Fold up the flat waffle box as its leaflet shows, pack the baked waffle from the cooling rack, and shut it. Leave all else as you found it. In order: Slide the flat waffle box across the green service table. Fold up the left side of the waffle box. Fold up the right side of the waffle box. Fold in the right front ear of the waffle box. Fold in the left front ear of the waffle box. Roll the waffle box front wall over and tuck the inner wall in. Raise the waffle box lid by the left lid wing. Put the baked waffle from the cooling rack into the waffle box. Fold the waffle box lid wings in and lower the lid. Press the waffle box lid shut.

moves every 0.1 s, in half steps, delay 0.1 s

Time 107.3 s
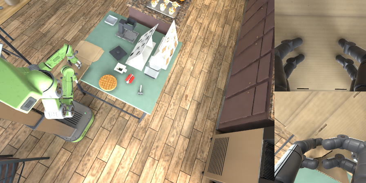C567 R387815400491597523464475590000t500499647i518511608m482511608r482488608e396776312 L381821439500600500591499458066t518541647i518459646m482460646r482541646e327768387

R511500510
R505500506 Li500502501
Rt500501499
Rr500502500
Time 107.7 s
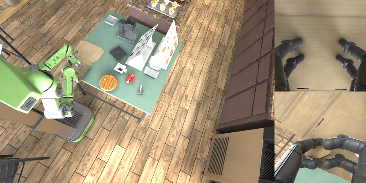C567 R389814401492597524467475591000t500499647i518511608m482511608r482488608e396776312 L381821439501600499591499458066t518541647i518459646m482459646r482541646e327768387

hold
Rr500502501 Lr500504501
Lm500494501
hold
Lm500493501
hold
hold
hold
hold
Rr500500499
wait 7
Lr500505502
hold
Rr500500501 Lm500493501
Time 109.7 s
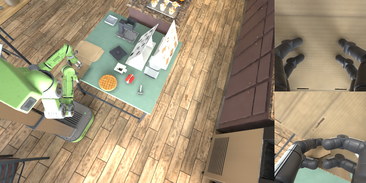C567 R389814401492597524467475591000t500500646i518511608m482511608r482489608e396776313 L381821439501600500591499458066t518541647i518459647m482459647r482541647e327768387

Li500501500m500493501r500505501
hold
R498502501
R490504494500492500500
R481504484500484500500 Lr500506501
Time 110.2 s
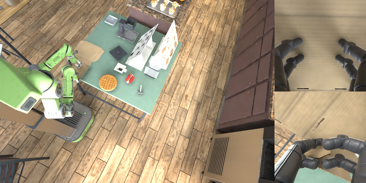C567 R389814401492597524467475591000t500500646i518511608m482511608r482489608e396776313 L381821439501600499591499458066t518541647i518459647m482459647r482541647e327768387

R481504483500482500500r500500501
R487502486500482500500
R491502486500482500500 Lm500494501
R491500486500482500500r500500499
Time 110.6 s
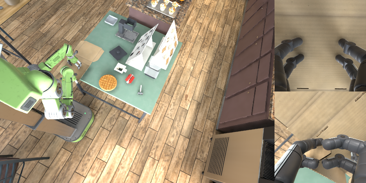C567 R385815398489597523456475586000t500500646i518511608m482511608r482489609e397776310 L381821439501600499591499458066t518541647i518459647m482459647r482541647e327768387

R493500486500482500500 Lr500506500
R496498487500482500500
R497500484500484500500
R497500484498482501500 Li500501500
